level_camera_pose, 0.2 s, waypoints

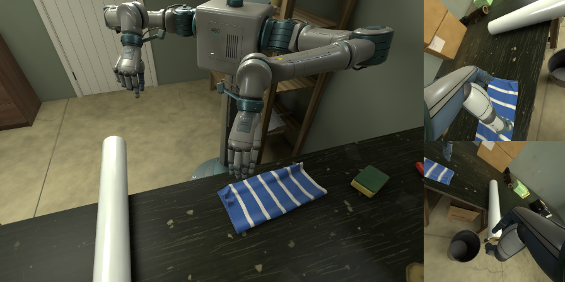R -238 393 666, 0 100 0, -12 0 -99, 11, tips 15 26 122, 15 68 123, 6 36 87, -8 31 78, -18 32 70. L 76 459 434, 14 98 13, 34 -17 92, 93, tips 15 10 122, 21 -103 119, 4 -105 122, -13 -106 119, -29 -102 98. Camera 1410, 0 68 73, 100 0 0
R441598417500600500488500401011t500500500i500500500m500500500r500500500l500500500 L519615358514598513534483592093t500500500i500500500m500500500r500500500l500500500

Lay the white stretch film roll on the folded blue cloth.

R440598417501600500488500401011r500500499 L497614352518598499557491581093t500501500r501500500
